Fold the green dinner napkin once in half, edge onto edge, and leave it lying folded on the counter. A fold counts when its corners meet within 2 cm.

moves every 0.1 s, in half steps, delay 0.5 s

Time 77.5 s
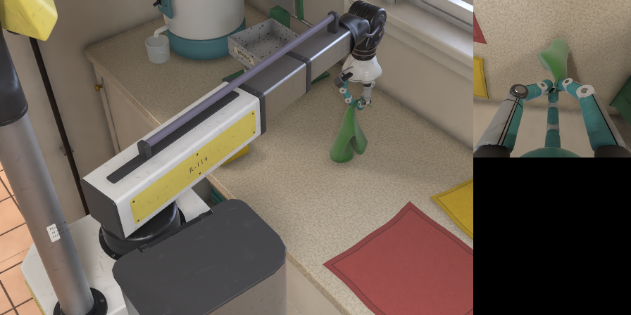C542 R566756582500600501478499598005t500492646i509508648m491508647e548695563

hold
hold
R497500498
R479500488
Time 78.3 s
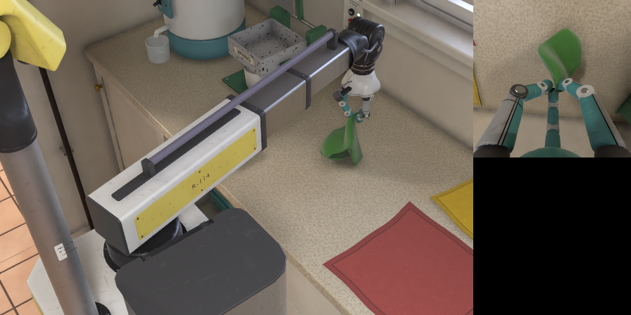C542 R566766582500600501478500598005t500492646i509508648m491508647e548705563

R484502488
R498502499
hold
hold
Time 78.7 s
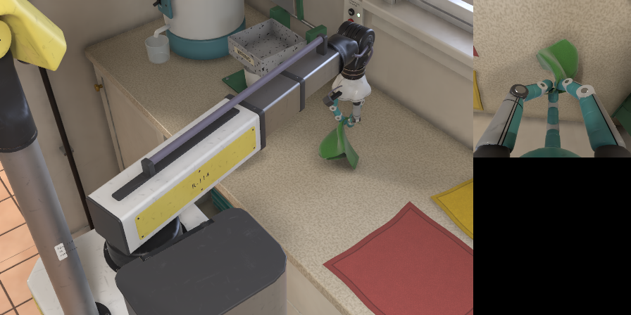C542 R557766576500600501478499598005t500492646i509508648m491508647e540705558

hold
R500510500e501510503
R500526500e501526503
R500542500e501540503
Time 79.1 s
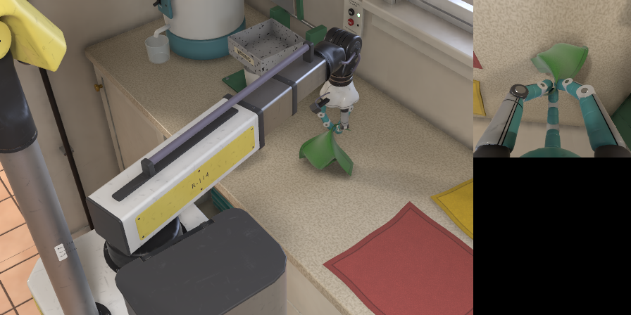C542 R551767572500600501478499598005t500492646i509508648m491508647e534705553

R500546500e501546503
R500540500e501540503
R500524500e501524503
hold
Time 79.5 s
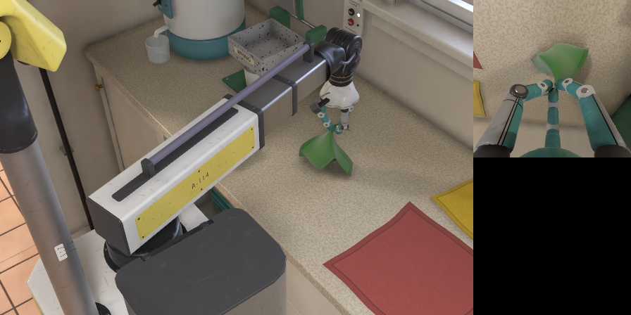C542 R551767572500600501478499598005t500492646i509508648m491508647e534705553

hold
hold
hold
hold
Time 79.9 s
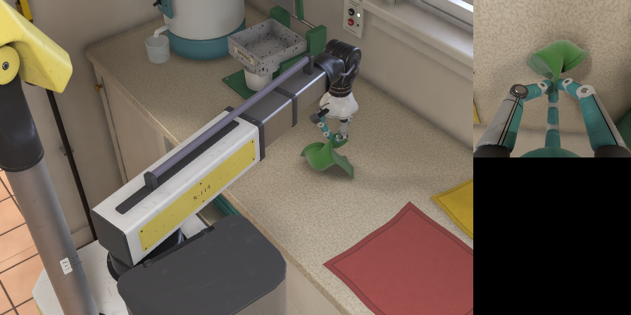C542 R551776572500600501478499598005t500492646i509508648m491508647e534715553

hold
hold
hold
hold
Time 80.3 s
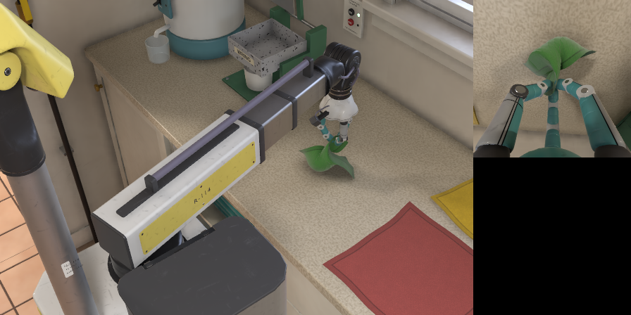C542 R551776572500600501478499598005t500492646i509508648m491508647e534715553

hold
hold
hold
R498500499
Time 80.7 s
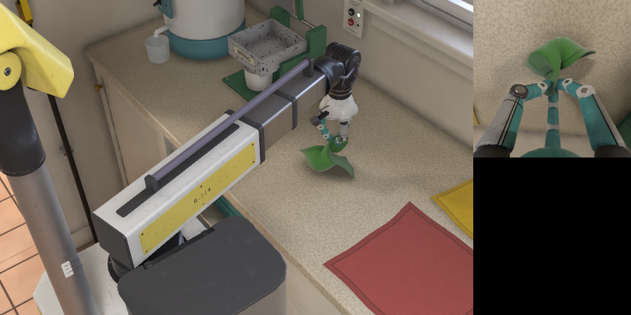C542 R551776572500600501478499598005t500492646i509508648m491508647e534715553

R492500498503500502500
R482498494508498502500
R473498491517496503500
R462496489525494505500
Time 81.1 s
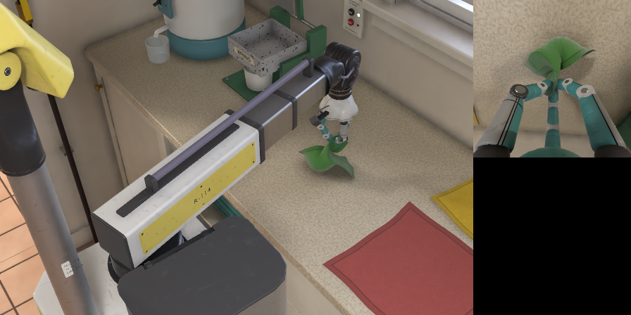C542 R551776572500600501478499598005t500492646i509508648m491508647e534715553

R457492491530492508500
R454484491535488511500
R456478492540486512500
R458470492543486514500
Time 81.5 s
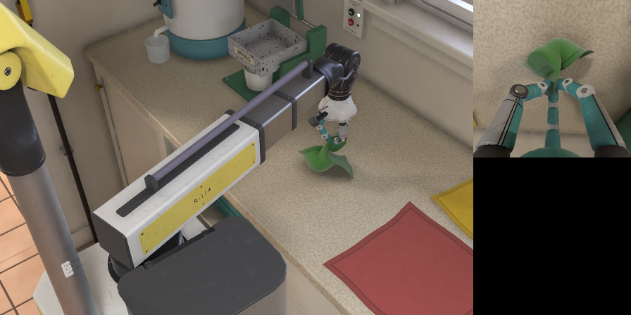C542 R549776571499600504477496597005t500492646i509508648m491508647e532715549

R462462494544486517500
R465454493545484518500
R466444494546482520500
R467434492548482521500
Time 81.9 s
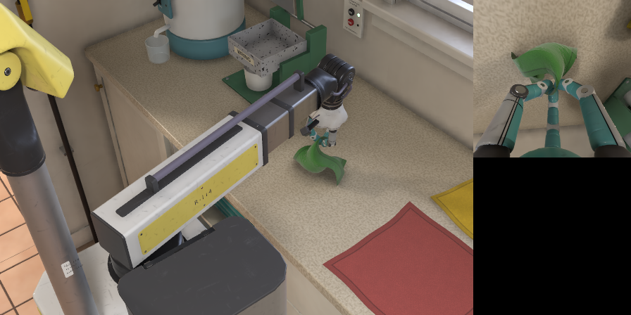C542 R540774570492596526472473592005t500492646i509508648m491508647e526715535

R471426490548484524500
R473418486547484526500
R474410485546484528500
R478408482545484529500
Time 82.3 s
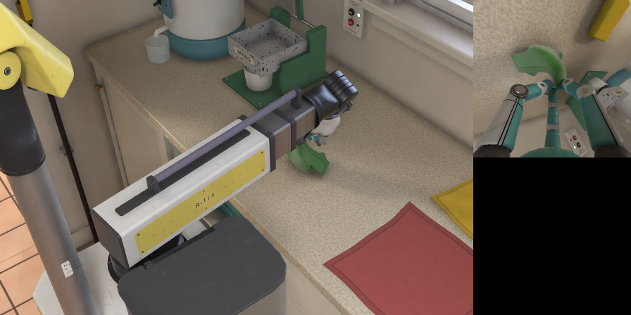C542 R532766570478583552467444576005t500492646i509508648m491508647e526715520

R481406477544488528500
R486410473540492526500
R488416470536494526500
R492424467531496523500
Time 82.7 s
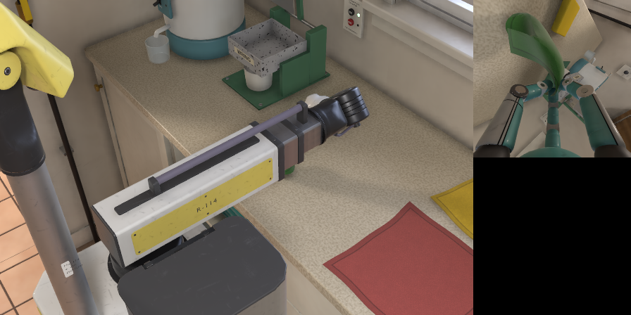C542 R526752568461561570470420553005t500492646i509508648m491508647e529715512

R493434468527500521500
R495444469523502516500
R496458475518502513500
R499472483511500509500
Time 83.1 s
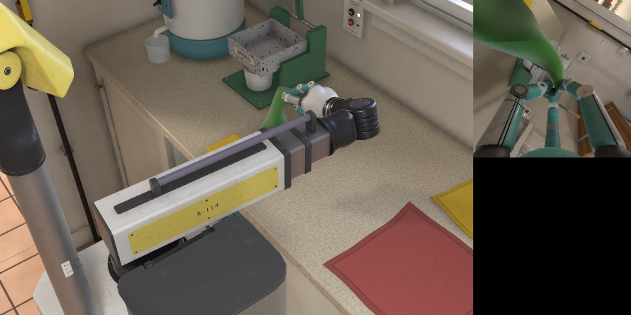C542 R521733564447529580483404524005t500492646i509508648m491508647e532715503

R500486493507500504500
hold
R500498500
hold
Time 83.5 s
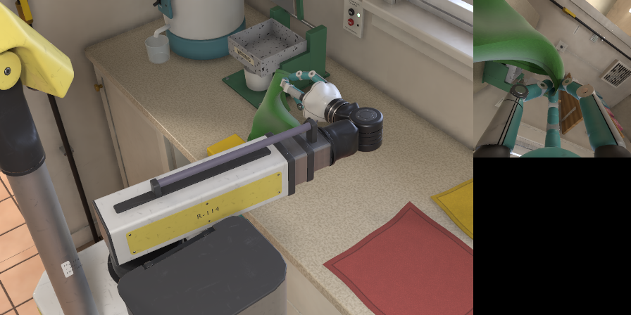C542 R520719558444506583496400505005t500492646i509508648m491508647e532715496

hold
hold
hold
hold
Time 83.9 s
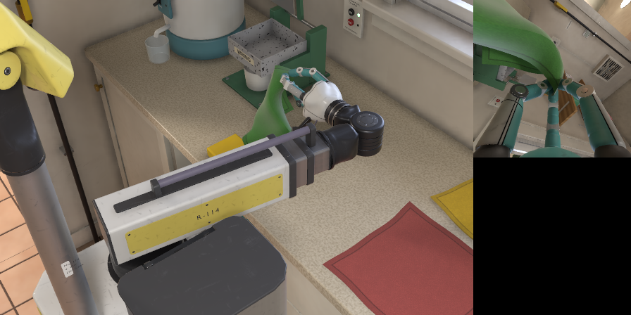C542 R520715556444500583500400500005t500492646i509508648m491508647e531715494

R500502500
R500508500e500508500
R500520500e500520500
R500534500e500534500
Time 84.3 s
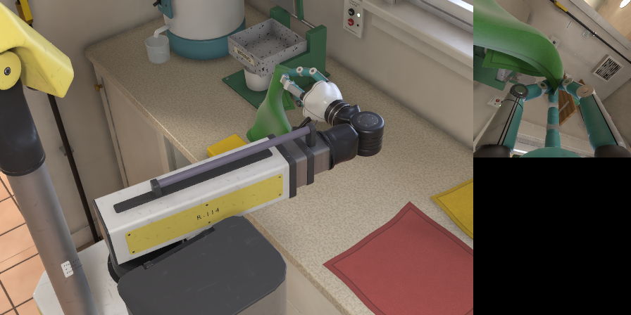C542 R520715555444500583500400500005t500492646i509508648m491508647e531715494

R500546500e500542500
R500556500e500548500
R500562500e500548500
R500558500e500548500
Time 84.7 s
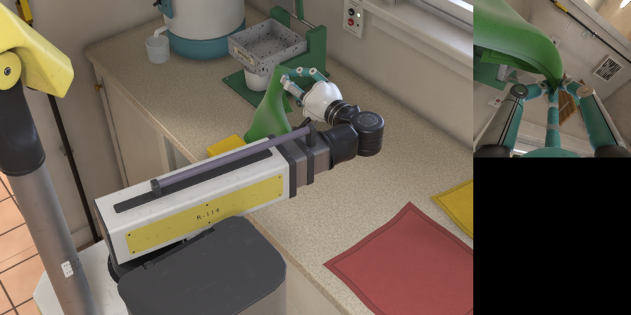C542 R520715555444500583500400500005t500492646i509508648m491508647e531715494

R500554500e500548500
R500552500e500548500
R500552500e500548500
R500552500e500548500
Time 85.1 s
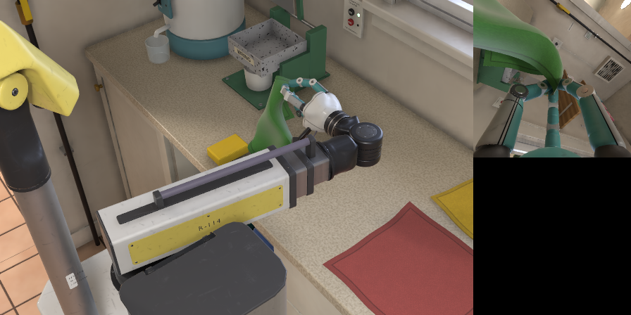C542 R520725555444501583499400500005t500492646i509508648m491508647e531726494

R500554500e500548500
R500554500e500548500
R500552500e500548500
R500546500e500548500
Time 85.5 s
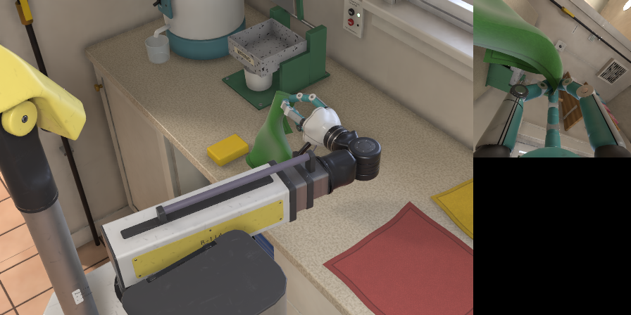C542 R520734555444501583499400501005t500492646i509508648m491508647e531733494

R500536500e500544500
R500522500e500528500
hold
hold
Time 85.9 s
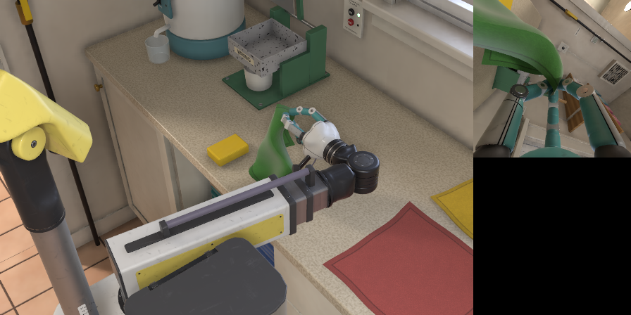C542 R520746555444502583499400501005t500492646i509508648m491508647e531746494

hold
hold
hold
hold
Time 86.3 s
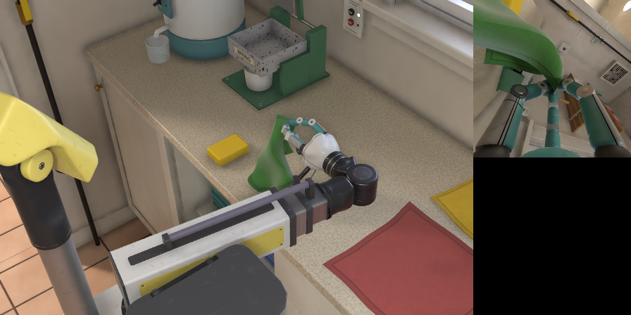C542 R520752555444500583500400500005t500492646i509508648m491508647e531752494

hold
R502502501
R511508509496500500500
R529518522492500498500
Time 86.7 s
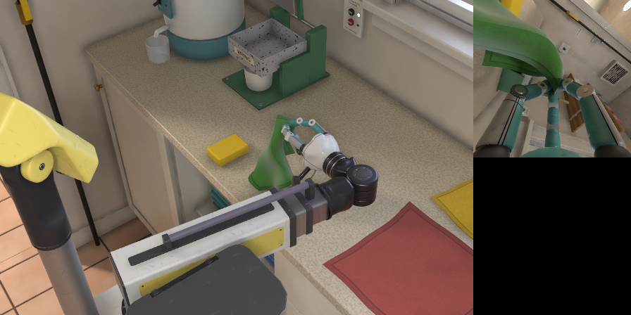C542 R520752555444500583500400500005t500492646i509508648m491508647e531752494

R550530537487500495500
R570542551483500490500
R586552563478500487500
R600560571474500485500
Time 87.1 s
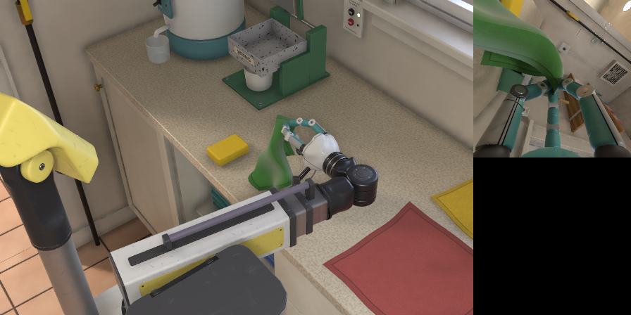C542 R520752555444500583500400500005t500492646i509508648m491508647e531752494

R610566577471500483500
R617570581470502480500
R622572581468502479500
R620570580468500479500
